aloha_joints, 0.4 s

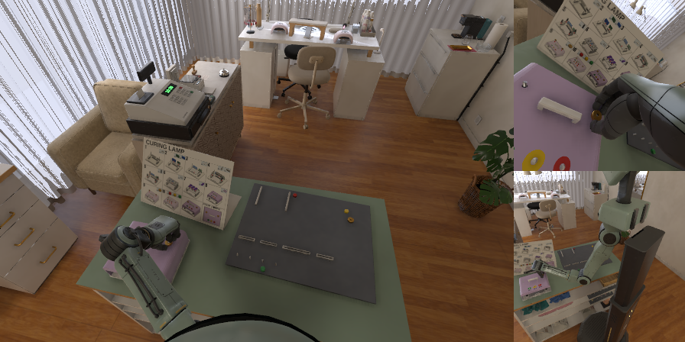R joints -36 15 92 -35 -90 60, 591 229 110, 2 -2 -100, 86 -50 3, 23, tips 19 35 148, 32 78 150, 8 77 150, -13 51 67. Torso joints 769. Base. Camera 109 -14 921, 69 -11 -72, -16 -99 0
[-0.620, 0.266, 1.605, -0.609, -1.564, 1.052, 0.20, 0.019, 0.035, 0.148, 0.032, 0.078, 0.150, 0.008, 0.077, 0.150, -0.013, 0.051, 0.067, 0.769, 0.000, 0.000, 0.000]

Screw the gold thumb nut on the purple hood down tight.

[-0.491, 0.153, 1.758, -0.294, -1.298, 0.448, 0.22, 0.020, 0.034, 0.148, 0.032, 0.079, 0.150, 0.008, 0.079, 0.150, -0.013, 0.049, 0.073, 0.769, 0.000, 0.000, 0.000]
